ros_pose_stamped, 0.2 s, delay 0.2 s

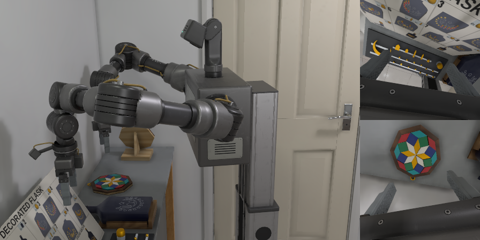R 477 -276 198, 0 0 -100, -26 97 0, 99. L 532 292 270, 0 0 -100, 0 -100 0, 110. Base. Camera 309 1408 814, -9 -95 -29, -99 10 -3
right_pose: {position: {x: 0.4773, y: -0.2764, z: 0.1981}, orientation: {x: -0.129, y: 0.992, z: 0.000, w: 0.001}}
right_gripper: {position: 0.0995}
left_pose: {position: {x: 0.5316, y: 0.2917, z: 0.2701}, orientation: {x: 1.000, y: 0.000, z: 0.000, w: 0.000}}
left_gripper: {position: 0.1100}
base: {forward: 0.0000, left: 0.0000, turn_left: 0.000}

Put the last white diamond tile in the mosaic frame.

finished: true
